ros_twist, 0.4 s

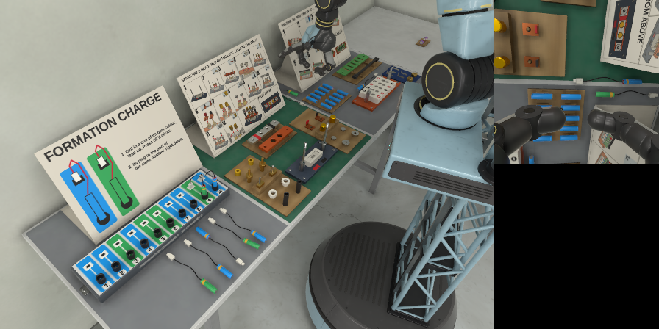R 494 -297 181, 11 -3 -99, 95 -29 11, 23, tips 0 -24 158, 30 124 157, 0 22 160, -30 125 157. Base. Camera 245 956 915, 27 -66 -70, -92 -38 1

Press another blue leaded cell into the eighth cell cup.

twist: {linear: {x: 0.016, y: -0.045, z: -0.099}, angular: {x: 0.00, y: 0.00, z: -0.04}}
gripper: {position: 0.023}
thumb: {thumb_x: 0.000, thumb_y: 0.000, thumb_z: 0.000}
index: {index_x: 0.000, index_y: 0.000, index_z: 0.000}
middle: {middle_x: 0.000, middle_y: 0.000, middle_z: 0.000}
ring: {ring_x: 0.000, ring_y: 0.000, ring_z: 0.000}
cmd_vel: {linear: {x: 0.000, y: 0.000}, angular: {z: 0.000}}
